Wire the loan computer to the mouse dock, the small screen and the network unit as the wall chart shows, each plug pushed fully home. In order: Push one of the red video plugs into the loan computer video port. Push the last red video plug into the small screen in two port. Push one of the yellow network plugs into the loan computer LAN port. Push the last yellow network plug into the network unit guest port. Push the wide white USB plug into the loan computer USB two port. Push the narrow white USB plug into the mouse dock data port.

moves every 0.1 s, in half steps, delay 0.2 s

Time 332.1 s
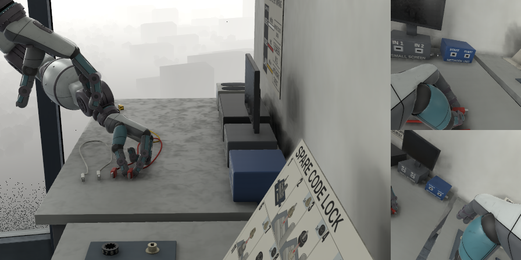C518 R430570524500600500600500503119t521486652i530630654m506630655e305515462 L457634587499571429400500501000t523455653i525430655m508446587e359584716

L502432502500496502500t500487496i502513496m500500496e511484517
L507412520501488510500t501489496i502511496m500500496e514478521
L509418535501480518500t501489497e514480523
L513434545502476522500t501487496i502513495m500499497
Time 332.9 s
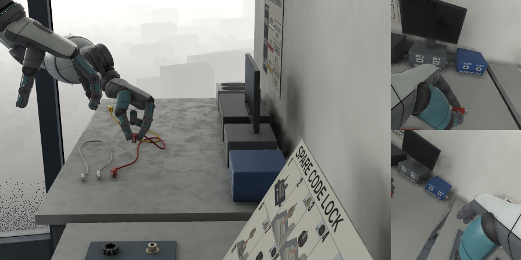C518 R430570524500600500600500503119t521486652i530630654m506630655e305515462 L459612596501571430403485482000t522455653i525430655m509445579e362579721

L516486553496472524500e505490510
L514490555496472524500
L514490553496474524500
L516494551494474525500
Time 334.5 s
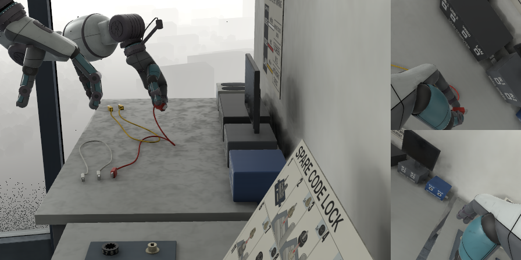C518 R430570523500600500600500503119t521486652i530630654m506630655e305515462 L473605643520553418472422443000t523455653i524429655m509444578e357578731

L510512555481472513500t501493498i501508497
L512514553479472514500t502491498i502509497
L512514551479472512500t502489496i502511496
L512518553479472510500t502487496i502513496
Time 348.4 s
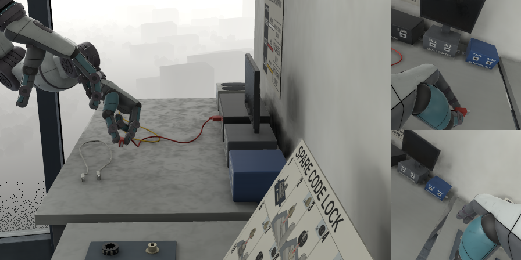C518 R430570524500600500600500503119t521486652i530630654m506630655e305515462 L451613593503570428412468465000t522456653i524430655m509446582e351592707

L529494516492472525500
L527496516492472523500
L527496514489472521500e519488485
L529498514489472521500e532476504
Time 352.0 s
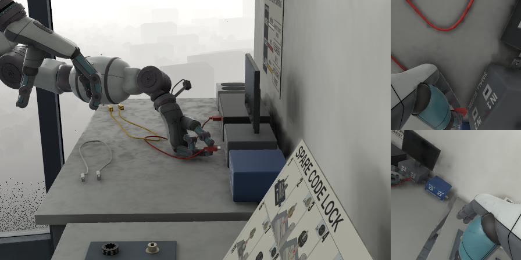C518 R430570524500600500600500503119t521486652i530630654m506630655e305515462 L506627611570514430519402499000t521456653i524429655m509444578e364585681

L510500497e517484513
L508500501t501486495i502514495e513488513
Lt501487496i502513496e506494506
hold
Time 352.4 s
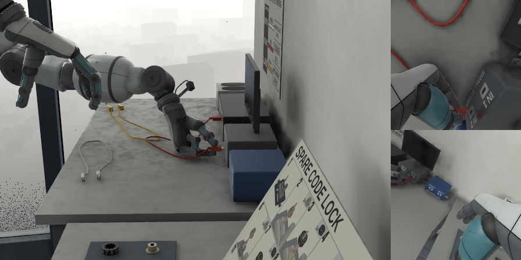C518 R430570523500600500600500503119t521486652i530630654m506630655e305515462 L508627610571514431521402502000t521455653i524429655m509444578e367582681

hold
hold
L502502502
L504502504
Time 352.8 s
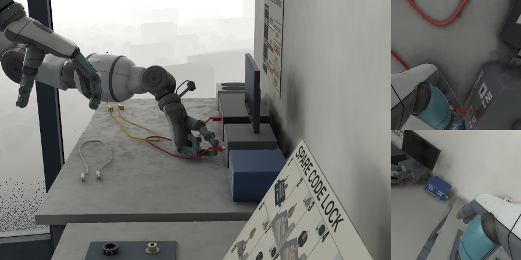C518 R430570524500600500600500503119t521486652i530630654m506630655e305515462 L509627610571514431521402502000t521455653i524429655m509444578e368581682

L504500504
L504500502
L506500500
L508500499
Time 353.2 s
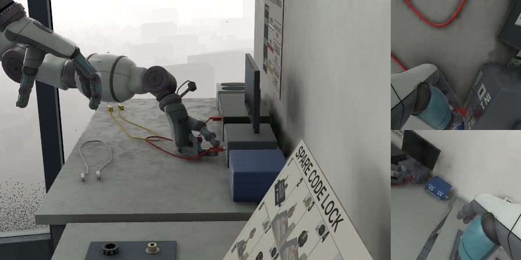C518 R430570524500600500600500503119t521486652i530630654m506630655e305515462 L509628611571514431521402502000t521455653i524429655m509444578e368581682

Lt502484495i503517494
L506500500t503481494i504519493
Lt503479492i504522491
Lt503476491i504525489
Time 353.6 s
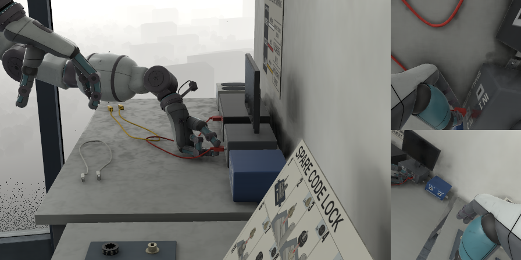C518 R430570524500600500600500503119t521486652i530630654m506630655e305515462 L510627611571514431521402502000t521455653i524429655m509444578e369580681

Lt504474490i504528488
L504498500500500502500t504473489i504529487
L506494498495500510500
L506492496491500519500
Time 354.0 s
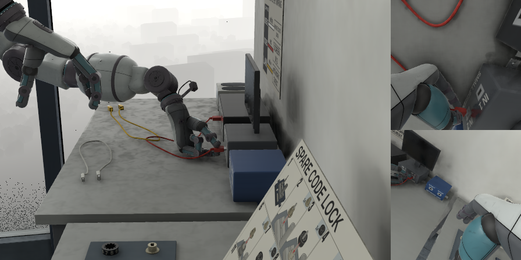C518 R430570523500600500600500503119t521486652i530630654m506630655e305515462 L510628611571514431521402502000t521453653i527429655m509444578e369580681

L508492495495500514500e526474498
L512494495498500506500e520480503
L514496495e518482503
L516496495e518480501
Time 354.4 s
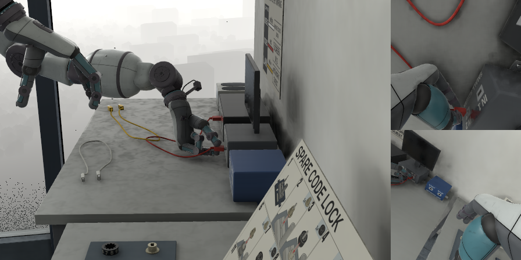C518 R430570524500600500600500503119t521486652i530630654m506630655e305515462 L510627611569518430531405506000t520453652i525429655m509444578e373576681

L518496497e516480497
L520496497e515480491
L520496495
hold
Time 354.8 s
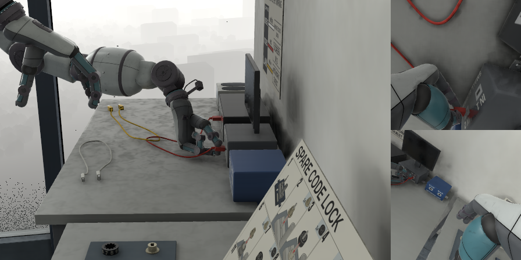C518 R429570524500600500600500503119t521486652i530630654m506630655e305515462 L511627611569519430532405506000t519452652i525429655m509444578e375574682

L514496493
hold
hold
L508496495t506476490
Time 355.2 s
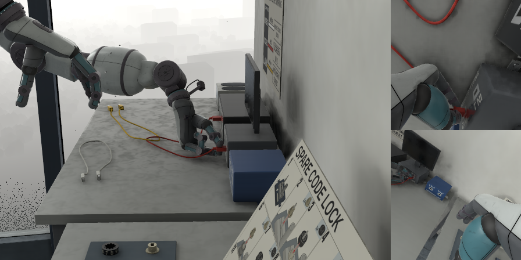C518 R430570524500600500600500503119t521486652i530630654m506630655e305515462 L512627611569519430532405506000t519452652i525428655m509444578e376573681

L502496496t505484494i503521491m500501503
L502496496t503500499i500504497m500502509
Lt502511501i498492499m500501508
L500496498t502513502i498491500m500502510
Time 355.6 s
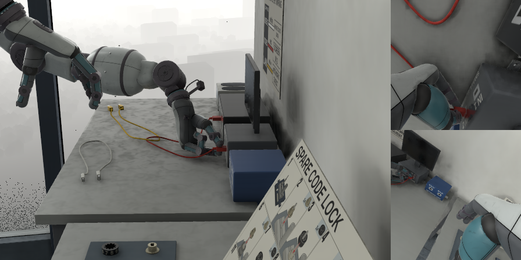C518 R430570524500600500600500503119t521486652i530630654m506630655e305515462 L512627611569519430532405506000t519452652i525428655m509445580e375573682

L496494498t502514502i498491500m500500504
Lt500506501i498494500m500500503
Lt500501500i500499500m500499503
Li500501500m500499504
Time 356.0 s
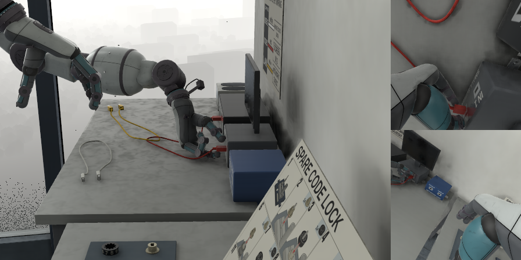C518 R430570523500600500600500503119t521486652i530630654m506630655e305515462 L512626610569518430531405506013t522465654i523419655m509446590e375574682

Li500502500m499499504
Lm499499503
hold
hold
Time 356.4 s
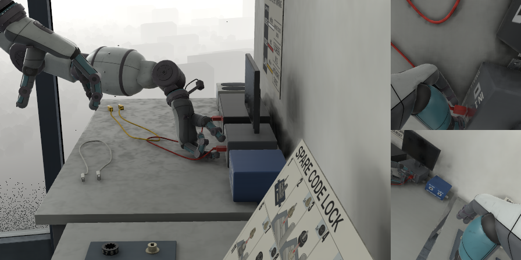C518 R430570524500600500600500503119t521486652i530630654m506630655e305515462 L512626610569518430531405506013t521465653i523418655m508446594e375574682

hold
Ri499500500m500492500 Lm500500499
Ri496500500m500468494
Ri493500499m501438471
Ri493500499m502436445
Rm502459451 Lm500500499
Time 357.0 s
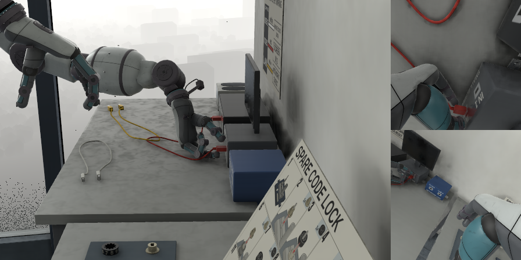C518 R430570524500600500600500503113t521486652i527629654m506609652e305515462 L512626610569518430531405506013t521465653i523419655m508445594e375574682

hold
Rm501497491
Rm501499493
hold
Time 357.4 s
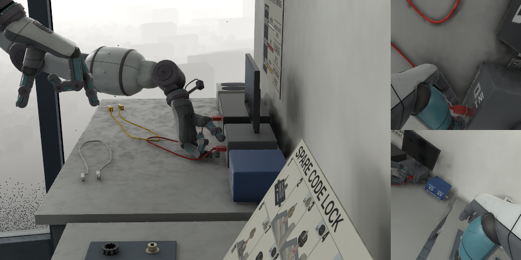C518 R430570524500600500600500503086t521486652i522629653m508555599e305515462 L512626610569518430531405506013t521465653i523419655m508445593e375574682

hold
hold
R502504532t500503501i500490502 L484494523
R503508566t500507501i500486502 L465484547
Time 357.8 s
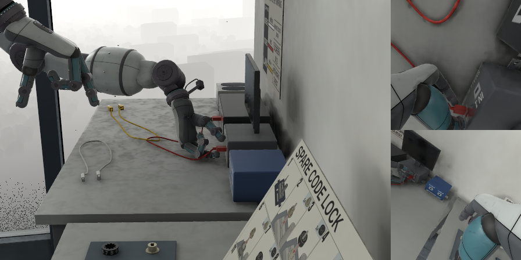C518 R430570524500600500600500503086t521486652i522629653m509554593e305515462 L512626610569518430531405506013t521465653i523419655m508445593e375574682

R507514590502498500500t500510501i500485501 L448466554
R511514599504498500500t500511500i500488500 L439440549498504498500
R507520602508496499500t500510500i500489500 L442432552498508498500e460526577
R503526598510496499500t500510500i500489500 L450436562500510500500e472512578
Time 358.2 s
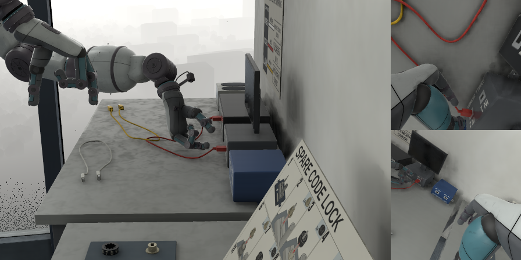C518 R431572535500600501600500503072t522493653i522616655m509554593e311528466 L505622618569519431531405506013t521465653i523419655m508445593e368581691

R503526600510496499500t500511500i500489500 L466444579500512500500e479502576
R506526604510496501500t500511500i500489500 L475460594498514500500e481496576
R508524606512494501500t500512500i500489500 L484468605498514500500e485488575
R508522608512494501500t500512500i501489500 L490468613498512500500
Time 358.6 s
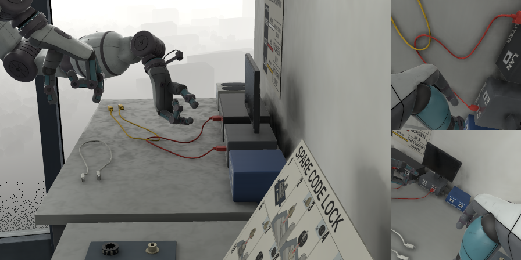C518 R432578560500600509600499506050t522507653i522600654m509554593e321546476 L493608634565519426531405503013t521465653i523419655m508445593e360585708

R506522604512496499500t500511500i501489500 L490472611498512500500
R502522604512496499500t500510500i501489500 L490474609500512500500
R502518604512494501500t500510500i500496500 L492472607500512500500
R502514604512494501500t500510500i500496500 L494470607500512498500
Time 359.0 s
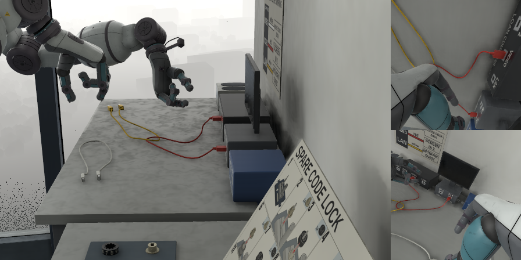C518 R433582581499599517600499509031t522520653i523589654m509554593e330560489 L491602655559518422532405502013t521465653i523419655m508445593e357582723

R502518604512494501500t500510500 L494474605500512500500
R503520602512496501500t500505499i501491499m500500499 L493474601500512500500e502466554
R505520600512496501500t500499500i500499500m499500500 L493470603500512500500
R503524600512494501500t500501500 L490470607500512500500
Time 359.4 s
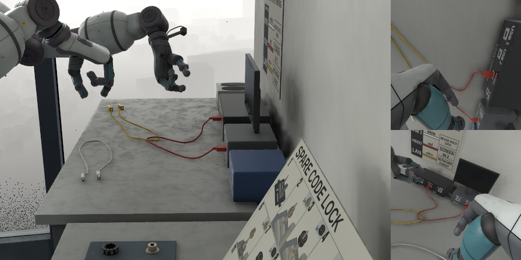C518 R433587607497596526599500514015t522533653i523582655m509554593e338572503 L488595680552518416532405499013t521465653i523419655m508445593e356577735

R505526602512494501500t500504499i500497499e525536568 L490472605500510500500
R512524605512496501500t501517496i502485496m500500497e527532572 L491474601500508500500
R514522605512496501500t500501500i500501500m501500500e526530574 L493478591500506500500
R512520603512496501500t500504500i500498500m501500500 L492480583500504500500
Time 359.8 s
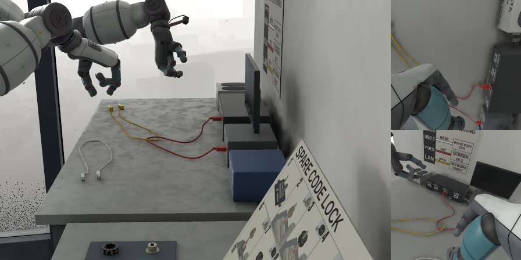C518 R434591627494594534598500518013t522534653i523579654m508554593e344581518 L486590700546518413531405497013t521465653i523419655m508445593e356569746

R508524604512496501500t499493503i498510503m500500502 L491486567
R508526606512496501500t500496501 L492486553
R508526604512496501500 L496492528
R506528604512494501500t500498500
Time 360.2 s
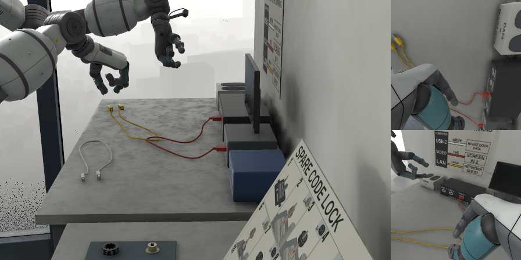C518 R437596653491590542598500521007t521538653i524577654m509554592e350587535 L484585720543518411531405496013t521465653i523419655m508445593e356563753

R506528604512494501500
R507526602512496501500e509514574
R507524602512498501500e509510572 L500498500
R509522600512496503500
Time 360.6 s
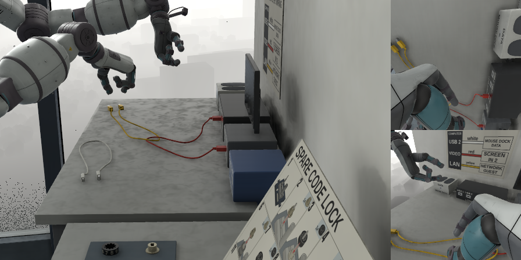C518 R438602674487587548597500525012t521535653i523580655m508554593e353592553 L484585722543518411531405496013t521465653i523419655m508445593e356562754

R510522604512496503500
R510524606512498501500
R506530604510498501500
R503534596506498502500
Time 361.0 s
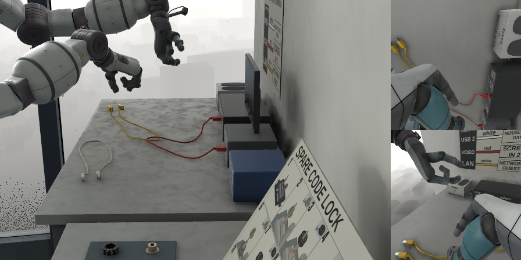C518 R439606697483582555596501529012t521535653i523580655m508554593e356593570 L484584722543518412531405496013t521465653i523419655m508445593e356562754

R500540582504500500500
R497548564
R493552541e492504529
R493546521e502498504
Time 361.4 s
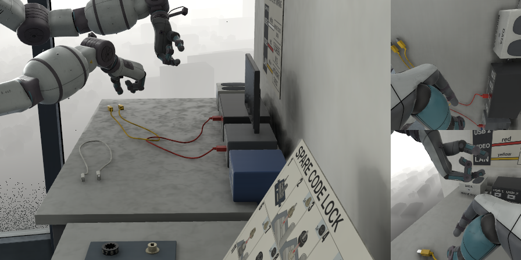C518 R440615720480579559595501531012t521535653i523580655m508554593e357592588 L484584722543518412531405496013t521465653i523419655m508445593e356562754

R498528504e504498494
hold
hold
hold
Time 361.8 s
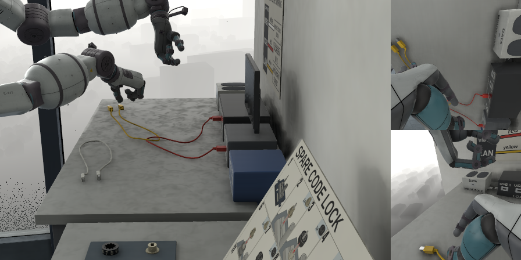C518 R439622725481578559595500530012t521535653i523580655m508554593e356592591 L484584722543518411531405496013t521465653i523419655m508445593e356562754

R493508521e510492505
R485516541500498500500e523484510
R480522552e529476514
R478526552500498500500e533472514
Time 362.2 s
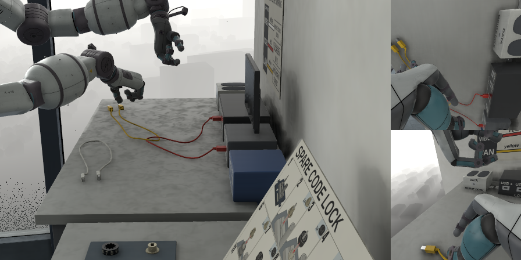C518 R438623726481578559595500530012t521535653i523580655m508554593e357591591 L483584722543518411531405496013t521465653i523419655m508445593e356562754

R481528543502498500500e529474514
R484534529e521482511
R489532521e521482507
R493524517e521482507
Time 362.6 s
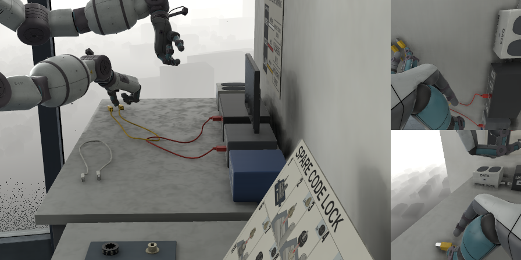C518 R434629737480578559595500532012t521535653i523580655m508554593e364586595 L484584722543518411531405496013t521465653i523419655m508445593e356562754

R499512508
hold
hold
hold
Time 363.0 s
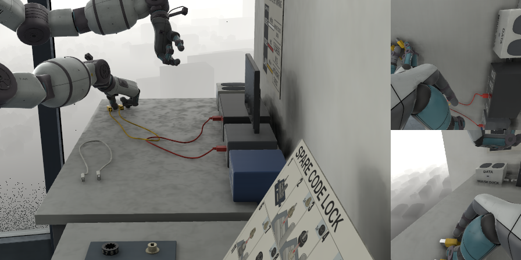C518 R432633740480578560595500532011t522536653i523580655m508554593e367582596 L484584722543518411531405496013t521465653i523419655m508445593e356562754

R500504502t498501501i500497500e506496498
R500502502t499504500i501494500e512490497
Rt499504500i501494500
Rt499506500i501493500
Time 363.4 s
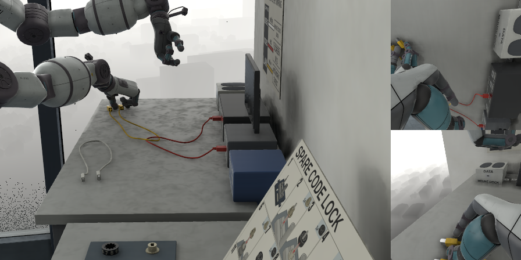C518 R432633741480578560595500532010t522536653i523579655m508554593e368582596 L483584722543518411531405496013t521465653i523419655m508445593e356563754

Rt499505500i501494500
Rt499505500i501494500
Rt498502499i500497499
Rt499508497i501492497m500500498
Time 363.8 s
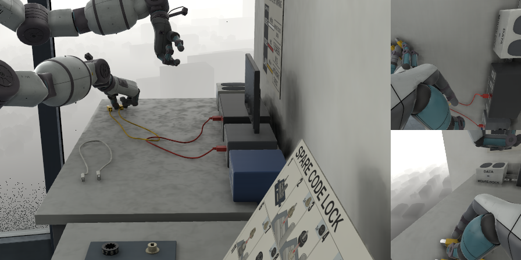C518 R432633741480578559595500532002t523540654i524572656m508554593e369581595 L483584722543518411531405496013t521465653i523419655m508445593e356562754

R500498500t500515495i502486495m500499496
R500474498t500520493i503483493e523480486
R502444496498502502500t501516496i503485495m500500496e537468479
R511420481496510506500t501513496i502487495m500500496e532472478
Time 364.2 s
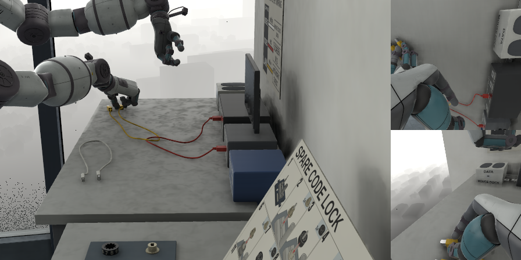C518 R432633741480578559595500532000t522542653i524570655m508554591e369581595 L483584722543518411531405496013t521465653i523419655m508445593e356562754

R514418469495518514500t502515496i502486495m500500496e522480478
R521432462493524519500t502516495i502483494m501500496
R521450464491526521500t502517494m501500496
R521466464491528521500m500500496
